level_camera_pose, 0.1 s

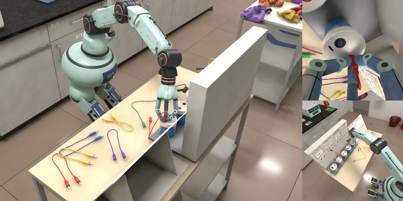R 83 866 1005, -3 94 -34, -3 -34 -94, 7, tips 0 -11 144, 10 5 145, -10 6 145. Base. Camera 984, 1 61 79, 100 -2 0
R521716501497594466497466406007t500500500i500500500m500500500 B500500500

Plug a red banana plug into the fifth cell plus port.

R520717501497594466497466406008t500517490i476487483m523487483
